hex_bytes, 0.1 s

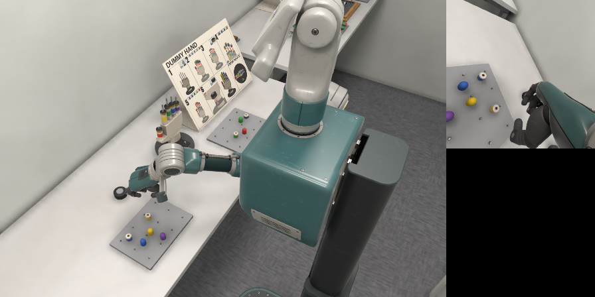R -238 965 733, 4 98 18, -100 3 4, 17, tips 17 24 106, 17 69 107, 7 43 74, -10 40 66, -22 39 59. Base. Camera 1809, 0 71 70, 100 0 0

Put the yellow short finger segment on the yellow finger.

86A8048557DD8997DAD2D800800800800800800800800800800800800800800800800800800
